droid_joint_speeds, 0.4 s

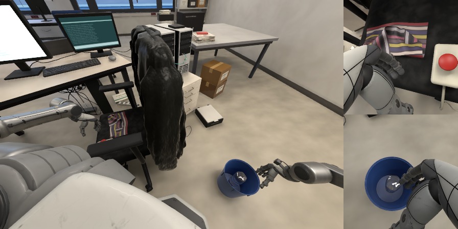R joints 63 62 -100 84 -90 35 -133, 540 -272 478, -44 27 -86, 88 -7 -47, 91, tips 10 -3 134, 25 105 136, 7 105 136, -11 105 132. L joints -52 75 24 103 82 -53 -8, 215 722 564, -40 -2 -92, -91 -3 40, 63, tips 12 -12 134, 25 -90 136, 6 -91 135, -11 -91 131. Torso joints 478. Camera 121 44 1178, 59 37 -72, 53 -85 0

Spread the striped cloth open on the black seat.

[0.00, 0.00, 0.00, 0.00, 0.00, 0.00, 0.00, 0.12, 0.000, 0.000, 0.000, 0.000, 0.000, 0.000, 0.000, 0.000, 0.000, 0.000, 0.000, 0.000, 0.00, 0.00, 0.00, 0.00, 0.00, 0.00, 0.00, 0.08, -0.006, 0.033, -0.002, 0.000, -0.031, -0.001, 0.000, -0.034, 0.000, 0.000, -0.035, 0.000, 0.000]
